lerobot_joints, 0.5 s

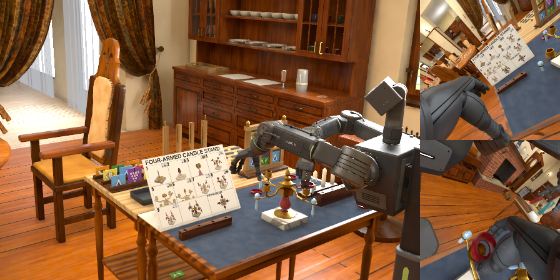R joints 98 17 -91 112 111 -53 -23, 325 105 211, 0 0 -100, -39 92 0, 51, tips 13 6 105, 21 69 106, 5 69 105, -8 35 47, -18 35 43. L joints 52 126 -38 121 115 -58 6, 341 455 333, 0 0 -100, -100 0 0, 81, tips 13 10 103, 18 -89 104, 3 -90 105, -11 -90 102, -24 -88 86. Torso joints 690. Base. Camera -666 1678 918, 67 -69 -28, -71 -70 3
{"right_j1.pos": 98.1, "right_j2.pos": 17.3, "right_j3.pos": -91.1, "right_j4.pos": 112.4, "right_j5.pos": 111.2, "right_j6.pos": -53.3, "right_j7.pos": -22.8, "right_grip.pos": 63, "right_thumb_x.pos": 12.6, "right_thumb_y.pos": 6.1, "right_thumb_z.pos": 104.6, "right_index_x.pos": 20.5, "right_index_y.pos": 69.5, "right_index_z.pos": 105.6, "right_middle_x.pos": 5.3, "right_middle_y.pos": 68.9, "right_middle_z.pos": 105.5, "right_ring_x.pos": -8.3, "right_ring_y.pos": 35.4, "right_ring_z.pos": 47.1, "right_little_x.pos": -18.2, "right_little_y.pos": 34.7, "right_little_z.pos": 43.1, "left_j1.pos": 51.9, "left_j2.pos": 126.4, "left_j3.pos": -38.0, "left_j4.pos": 120.6, "left_j5.pos": 114.6, "left_j6.pos": -58.1, "left_j7.pos": 6.5, "left_grip.pos": 100, "left_thumb_x.pos": 12.6, "left_thumb_y.pos": 10.4, "left_thumb_z.pos": 103.3, "left_index_x.pos": 17.7, "left_index_y.pos": -89.1, "left_index_z.pos": 104.2, "left_middle_x.pos": 3.4, "left_middle_y.pos": -89.6, "left_middle_z.pos": 105.2, "left_ring_x.pos": -10.6, "left_ring_y.pos": -90.1, "left_ring_z.pos": 102.1, "left_little_x.pos": -23.7, "left_little_y.pos": -87.9, "left_little_z.pos": 85.7, "t1.pos": 690.4, "forward.pos": 0.0, "left.pos": 0.0, "turn_left.pos": 0.0}

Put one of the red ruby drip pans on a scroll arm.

{"right_j1.pos": 95.0, "right_j2.pos": 17.4, "right_j3.pos": -93.6, "right_j4.pos": 112.3, "right_j5.pos": 108.0, "right_j6.pos": -51.2, "right_j7.pos": -23.3, "right_grip.pos": 45, "right_thumb_x.pos": 13.1, "right_thumb_y.pos": 22.1, "right_thumb_z.pos": 103.7, "right_index_x.pos": 19.7, "right_index_y.pos": 62.1, "right_index_z.pos": 105.2, "right_middle_x.pos": 5.3, "right_middle_y.pos": 60.5, "right_middle_z.pos": 104.1, "right_ring_x.pos": -8.5, "right_ring_y.pos": 34.7, "right_ring_z.pos": 47.7, "right_little_x.pos": -17.9, "right_little_y.pos": 34.7, "right_little_z.pos": 43.1, "left_j1.pos": 51.9, "left_j2.pos": 126.4, "left_j3.pos": -38.0, "left_j4.pos": 120.6, "left_j5.pos": 114.6, "left_j6.pos": -58.1, "left_j7.pos": 6.5, "left_grip.pos": 100, "left_thumb_x.pos": 12.6, "left_thumb_y.pos": 10.4, "left_thumb_z.pos": 103.3, "left_index_x.pos": 17.7, "left_index_y.pos": -89.1, "left_index_z.pos": 104.2, "left_middle_x.pos": 3.4, "left_middle_y.pos": -89.6, "left_middle_z.pos": 105.2, "left_ring_x.pos": -10.6, "left_ring_y.pos": -90.1, "left_ring_z.pos": 102.1, "left_little_x.pos": -23.7, "left_little_y.pos": -87.9, "left_little_z.pos": 85.7, "t1.pos": 690.4, "forward.pos": 0.0, "left.pos": 0.0, "turn_left.pos": 0.0}
